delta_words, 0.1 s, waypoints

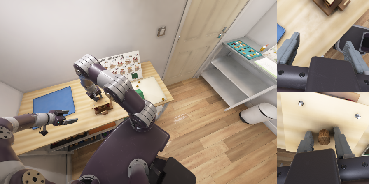R -343 759 399, 0 100 0, 72 0 69, 44. L -472 681 217, 28 88 39, 81 0 -58, 94. Base. Head -52 59. Camera 890, 0 85 52, 100 0 0

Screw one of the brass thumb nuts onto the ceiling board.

R right 12 up 33 near 1 tipaway 0 L right 1 tipaway 0 B500500500 E503500
